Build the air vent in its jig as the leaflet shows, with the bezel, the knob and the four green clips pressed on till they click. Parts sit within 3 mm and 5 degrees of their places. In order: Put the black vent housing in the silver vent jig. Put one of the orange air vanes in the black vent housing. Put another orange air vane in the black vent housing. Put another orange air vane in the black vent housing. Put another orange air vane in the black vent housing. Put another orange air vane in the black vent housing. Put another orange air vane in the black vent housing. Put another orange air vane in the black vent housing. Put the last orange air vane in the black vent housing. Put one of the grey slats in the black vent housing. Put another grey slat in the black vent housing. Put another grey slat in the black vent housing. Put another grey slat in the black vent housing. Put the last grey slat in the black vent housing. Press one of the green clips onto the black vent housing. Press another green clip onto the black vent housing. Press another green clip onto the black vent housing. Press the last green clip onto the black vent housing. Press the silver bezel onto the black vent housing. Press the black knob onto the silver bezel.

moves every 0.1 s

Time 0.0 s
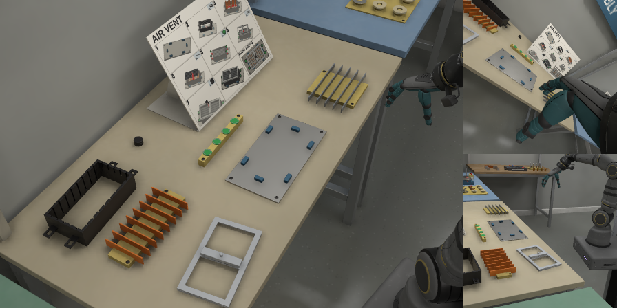C546 R601703483500600500427500568080t513490603i520589604m505589605e610665391

R500500501
hold
Ri501500500
Rm501500500
Ri502500500m502500500
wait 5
B504500506
B515501520
B527503538
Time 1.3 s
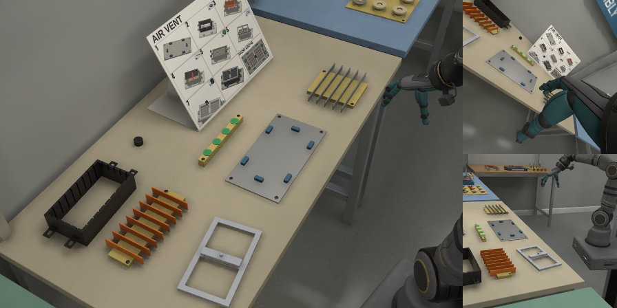C546 R597702484500600500425500566080t513490603i520589604m505589605e607665392

B537504551
B541504557
B539504554
B531503543
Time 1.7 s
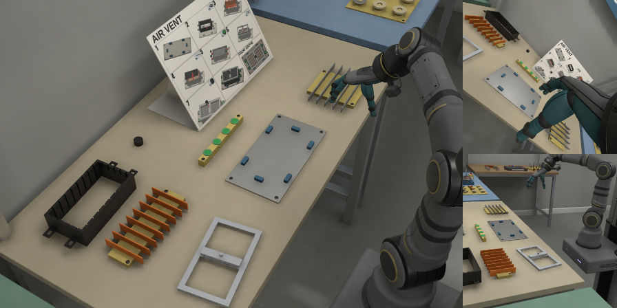C546 R571703489500600500417500555080t513490603i520589604m505589605e593665400

B518502526
hold
hold
hold
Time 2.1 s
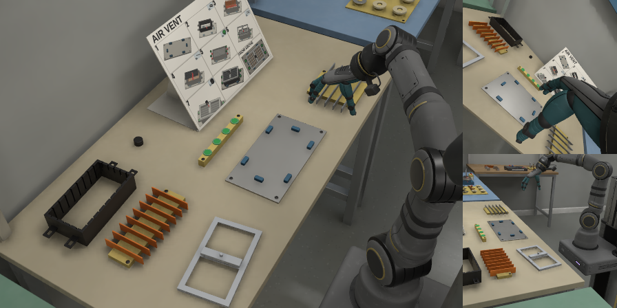C546 R559703489500600500413500550080t513490603i520589604m505589605e589665402

hold
hold
hold
hold
R496501503
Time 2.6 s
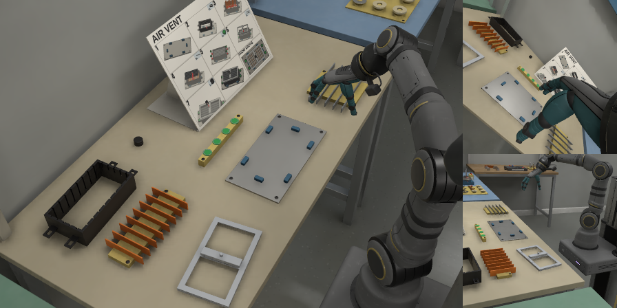C546 R559703489500600500413500550080t513490603i520589604m505589605e589665402

R488504509499502498500
R473510519499504496500
R454516528499507495500
R431523535501508494500
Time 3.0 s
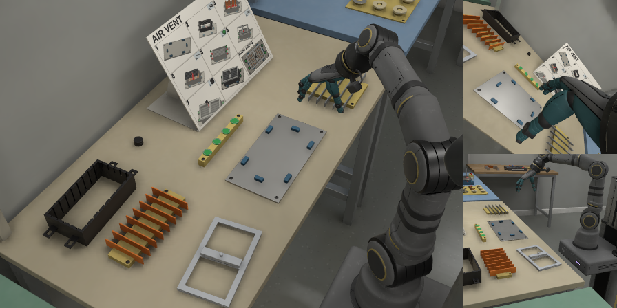C546 R551706495504600499416504554080t513490603i520589604m505589605e587665406

R405529536503509495500
R378535530507508496500e455510544
R354541516510506500500e441517539
R334544493512503505500e429523528
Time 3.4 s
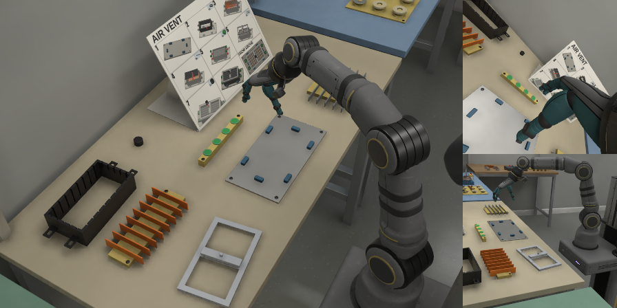C546 R514717505509600504421505561080t513490603i520589604m505589605e575668421

R323546466513498511500
R322547438512494516500
R333547414509490519500
R353544398506487520500
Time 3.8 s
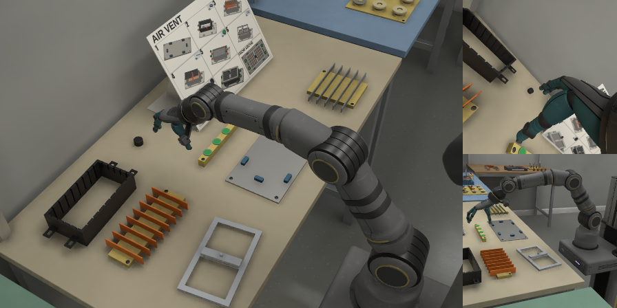C546 R459732489494599515418487556080t513490603i520589604m505589605e551678425

R380539395503486519500e450535475
R411532406500487516500
R441523429499490512500
R467513456499494508500
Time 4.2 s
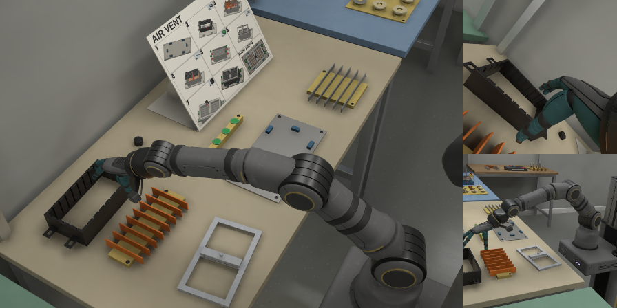C546 R430742461477596514415473545080t513490603i520589604m505589605e536688418

hold
hold
hold
hold
hold
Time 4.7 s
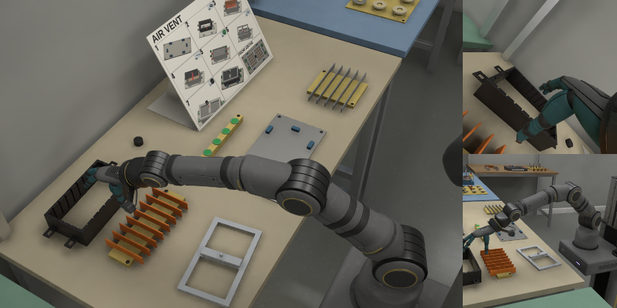C546 R427742458474596514415471544080t513490603i520589604m505589605e535689416

hold
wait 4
R500506501t500503501i500494501m500496500
R500515502t500509501i500488501m500491500
R500525503t500511501i500486501m500488500
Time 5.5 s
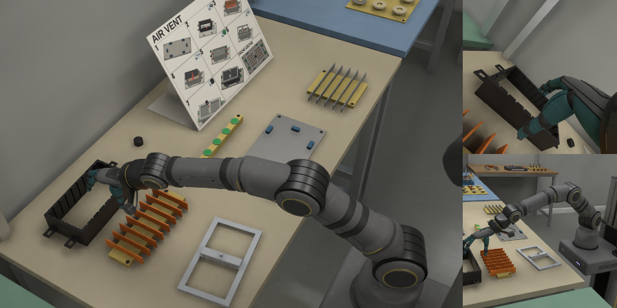C546 R427744458474596514415471544078t513493604i520582605m505585605e535690416

R501530503t500512500i500489500m500488500
R501528503t500511500i500489500m500488500
R501522502t500511500i500489500m500488500
R500514501t500512500i500489500m500488500
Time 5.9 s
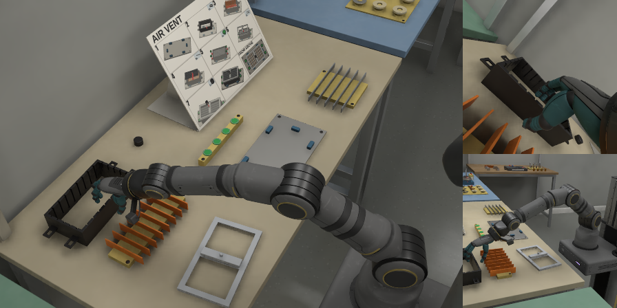C546 R427753459474596514415471544045t513509605i520565606m505568605e533692416

Rt500511500i500495500m500493500
Rt500503500i500496500m500495500
R501501501t500503500m500496500
Rt500501500m500499500
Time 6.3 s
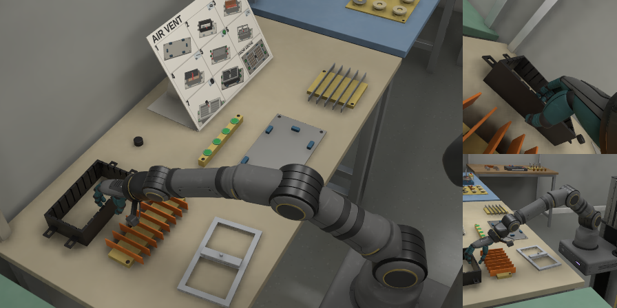C546 R427755459474596514415471544031t513516605i520560606m505560605e532693416

Rt500506499i500496499m500497499
Rt500504500i500494500m500495500
Rt500505500
Rt500504500i500495500m500496500
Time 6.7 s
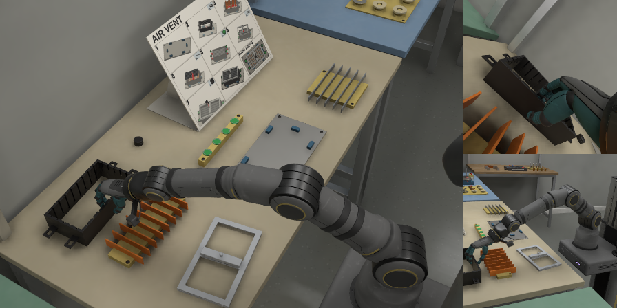C546 R427755459474596514415471544021t513521605i520555606m505556605e532693416

Rt500504500i500494500m500495500
Rt500504500i500494500m500495500
Rt500504500i500494500m500495500
Rt500504500i500494500m500495500
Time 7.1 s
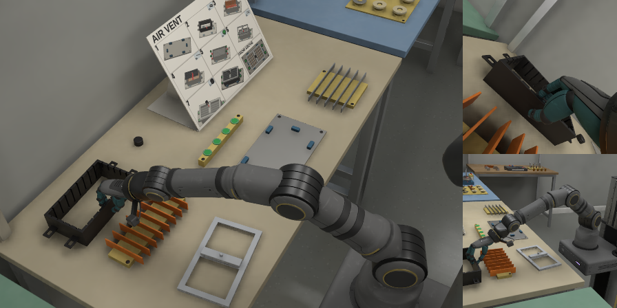C546 R427755459474596514415471544010t513526604i520548606m505550605e532693416

Rt500505500i500499499m500495500
Rt500505500i500500499m500495500
Rt500505500m500495500
Rt500502499i500499500m500499499
Rt500506498i499496499m500497498
R500499500t501509496i499494498m500495496
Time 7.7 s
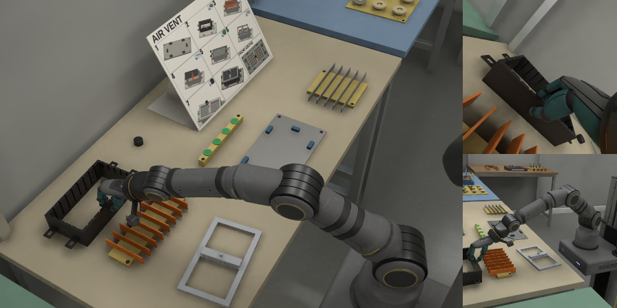C546 R427755459474596514415471544004t513530605i520547605m505547606e532693416

R500492500t501509497i499494499m500495498
R500483500
R501468501i499495498
R503456502
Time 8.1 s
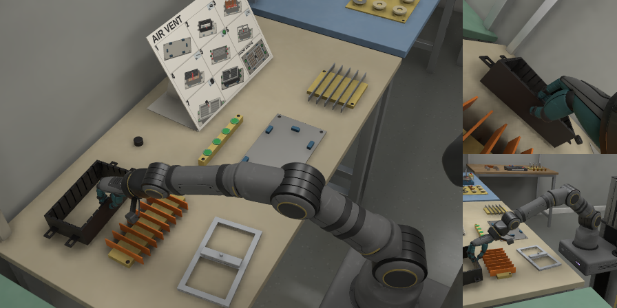C546 R427752459474596514415471544002t513531604i520546606m506546606e533692416

R516453507500500501500
R531457513
R548471519501501502500
R559484522
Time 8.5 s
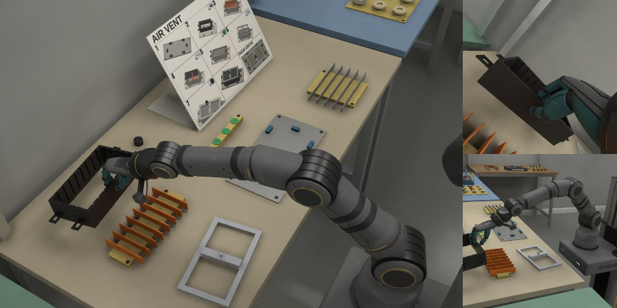C546 R432739461473595514415470544003t513531604i521546605m506547606e541683417

R566493525502501502500m499494496
R569498526
R569499526502501502500
R567500525
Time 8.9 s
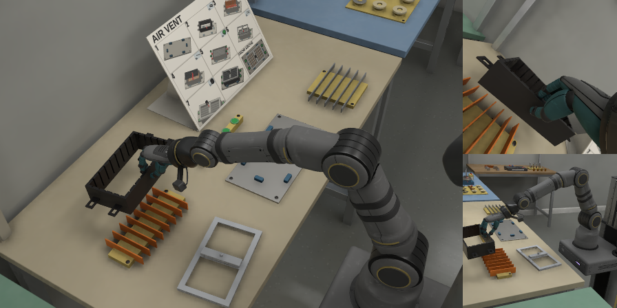C546 R455736469471594516417467545003t513531604i521546605m506547605e557673419

R559500522
R551500519501500501500
R543500517
R540500516502500501500
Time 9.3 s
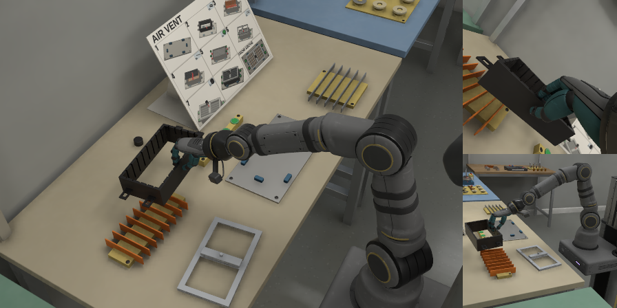C546 R471736475470594517417466545003t513531604i521546605m506547605e572669423

R540499516
R540499516501501501500
R541499517501501501500
R548499519
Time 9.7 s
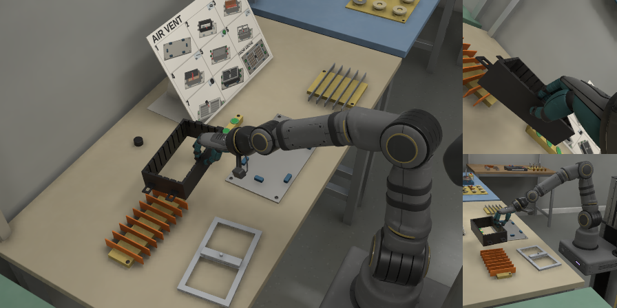C546 R485737480469593518418464545003t513531604i521546605m506547605e583668426

R557499522501501502500
R564497525502501503500
R568496527
R569497527502501503500
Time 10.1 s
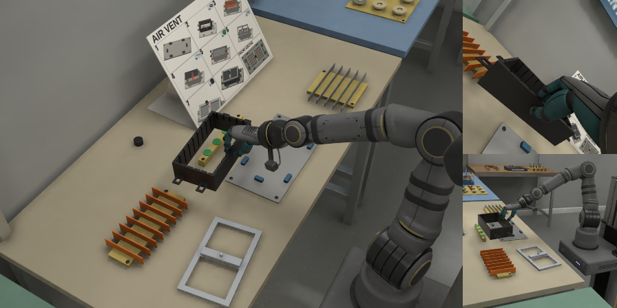C546 R504736487467592520419462545003t513531604i521546605m506547605e601672429

R569498527
R569499527502501502500
R569500527
R566503526502501502500t503509497i498494498m499493497
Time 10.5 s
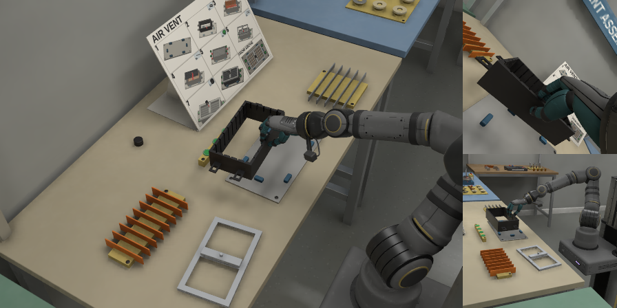C546 R523736494466591522420459545003t513531604i521546605m506547605e621681427

R562508524
R546518518
R529527511500500501500
R513528505
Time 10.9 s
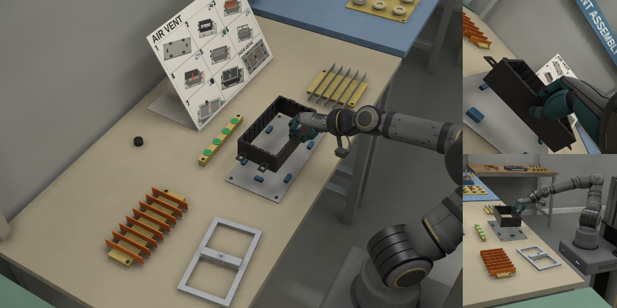C546 R543740501464590524421457545003t514530604i520547606m506546605e633691425

R504523502
R501514501
R500508501
Rt500509498m499496498
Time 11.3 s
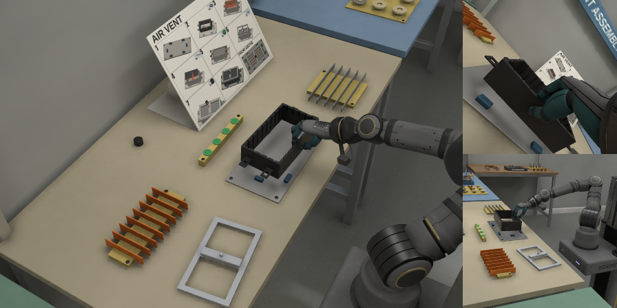C546 R544746502464590524421457544003t514530604i520547606m506546605e635694427

hold
hold
R499500500
hold
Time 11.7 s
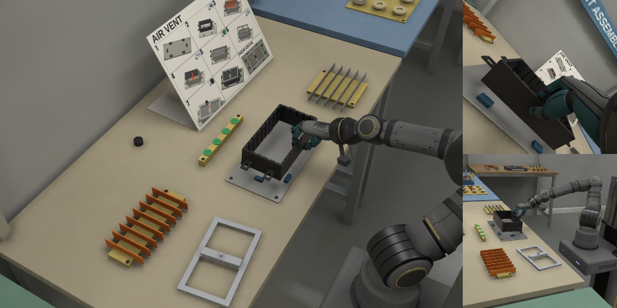C546 R544747502464590524421457544003t513530605i520546606m505546606e635694427

hold
hold
hold
R498500500
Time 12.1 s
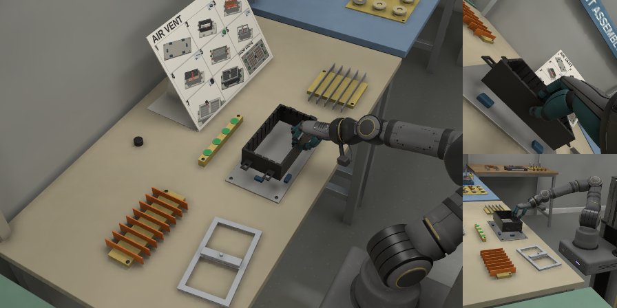C546 R544747502464590524421457544003t513530605i520546606m505546606e635694427

hold
hold
hold
R499502501502500501500
R498504502504499502500
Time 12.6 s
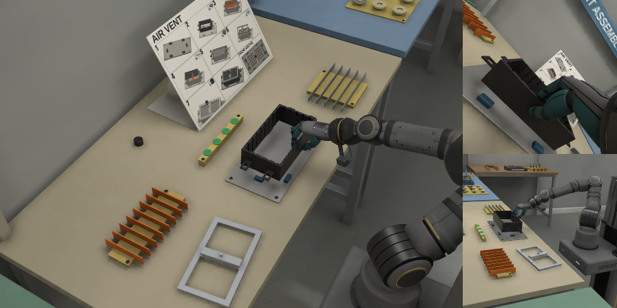C546 R544747502464590524421457544003t513530605i520546606m505546606e635694428

R498506502505499503500
R498506502504499503500
R499507501503499502500t500510497
R499507501
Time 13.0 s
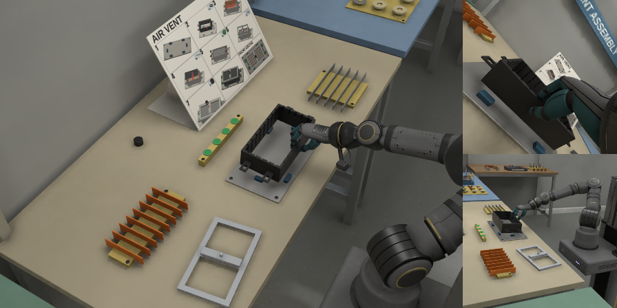C546 R543749503461588527422453542003t513530605i520546606m505546606e637699429

R499508500501500501500
R500507499
R500505497
R501503496
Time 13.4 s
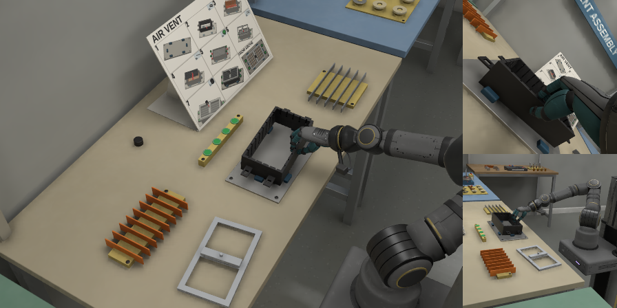C546 R543751503461588528423452541003t513530605i520546606m505547606e638700430

R501501495
R501501494499500499500
R500500496498500497500
R499501498496500495500
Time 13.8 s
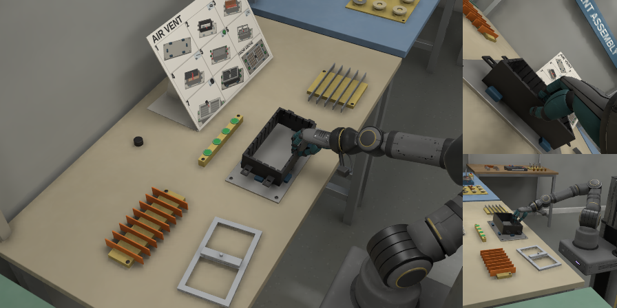C546 R544752501461588528422453542003t512531605i520547606m505546606e638699428

R497502499495500494500
R496502501494500493500
R496502502494499494500
R496502503495500494500
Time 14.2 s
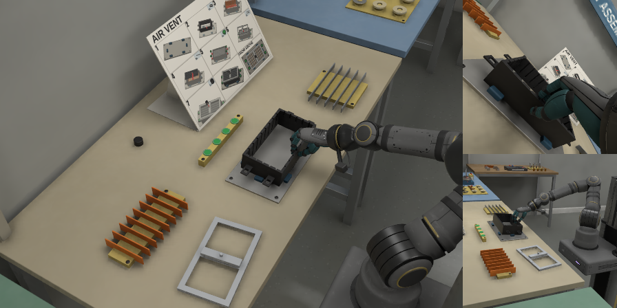C546 R544752501467591523420460544003t512531605i520546606m505546606e633694430

R496502502
R497501502
Rt503509497i499493498
hold
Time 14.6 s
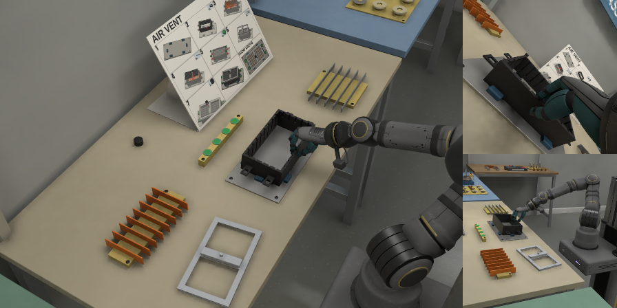C546 R543753502470593520418464545003t512530605i520546605m505546605e631691430

R498502501
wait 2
R499500500
R500499499499500499500
hold
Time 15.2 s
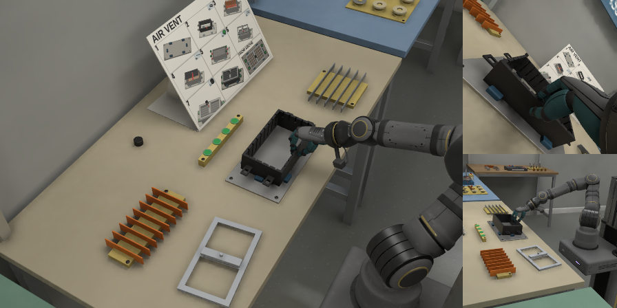C546 R543753502471594520418465546003t513530605i521545606m505546605e631691430

R501499499498500498500
R501499499498500498500
R500499499498500497500
R499500500
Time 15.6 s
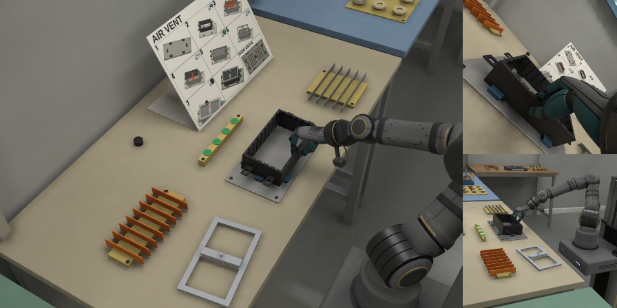C546 R543752502473595518417468546003t513530605i521545606m505546605e630690430

hold
R499501500
R498501501
R498502501501500501500
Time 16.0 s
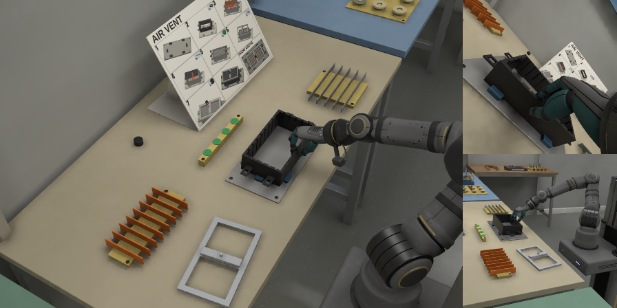C546 R543753502474595518417468546003t513530605i521545606m505546605e629689430

R498502501
hold
R499501500501500501500
hold
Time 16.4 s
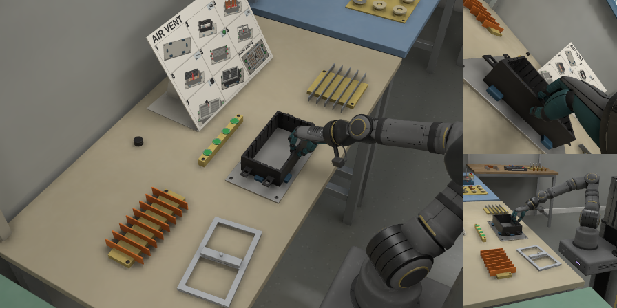C546 R543753502473594518418467546003t513530605i521545606m505546605e629689431

hold
Rt503510497i498493497
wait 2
R499502500t501505499i499496499m500498499
Rt499500500i500500501m500499500
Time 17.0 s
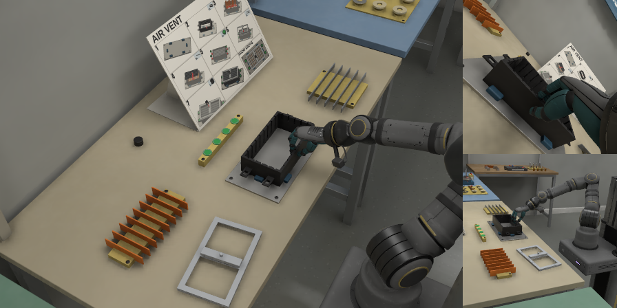C546 R543753502472594519418467546004t512530605i521546606m505546606e629690431

Rt500499500i500501500m500501500
Rt500498500i500501499m500502500
Rt501498500i500503500m500502500
Rt501498500i500503499m500503500
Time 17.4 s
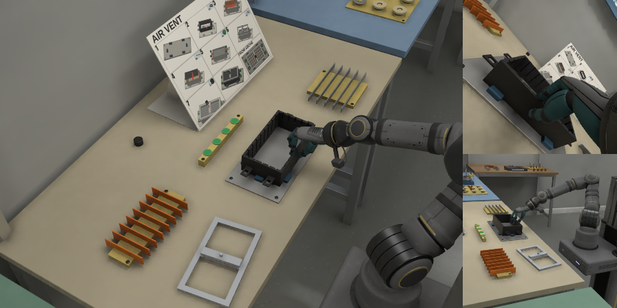C546 R543753502472594519418467546009t512527605i521548607m505548606e629690431

Rt501494500i500511499m500507500
Ri500510498
Rt500498500i499506499
Ri499500500
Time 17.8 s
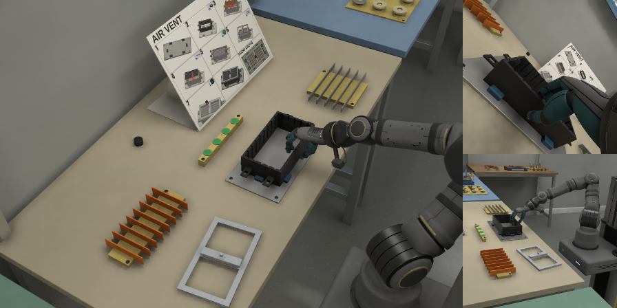C546 R543753502472594519418467546020t513522605i520557606m505555606e630690431

Ri500498500
hold
R499496501
R499490501
R499480501
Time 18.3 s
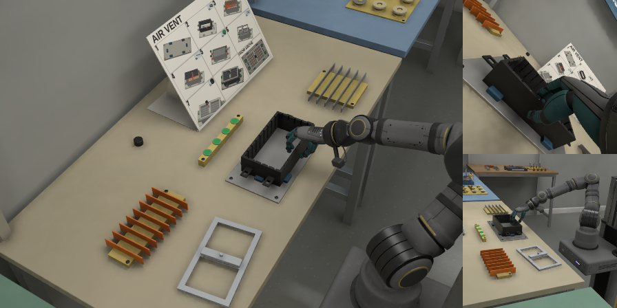C546 R543753502472594519418467546019t513523605i520555606m505555606e629690431

R499470500
R499464500
R499462500
R499466500
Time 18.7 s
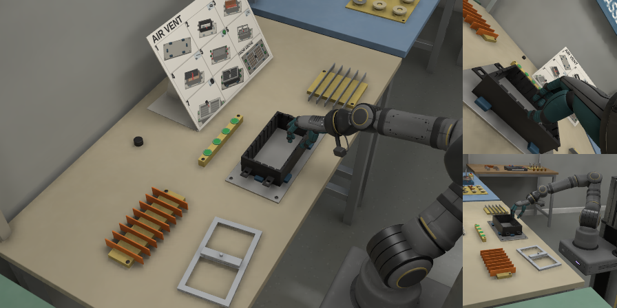C546 R543742502472594519418467546019t513523605i520555606m505555606e628686427

R499474500
R499483500
hold
R499495501
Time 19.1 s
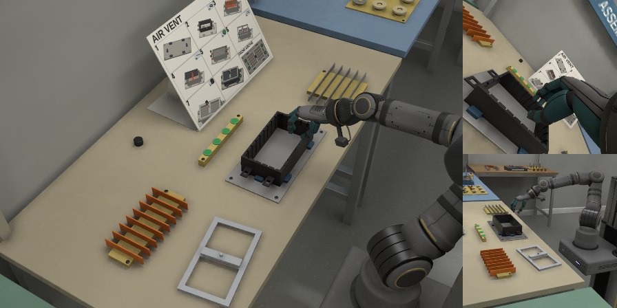C546 R543735502472594519418467546019t513523605i520555606m505555606e628685424

hold
hold
hold
hold
B505493500
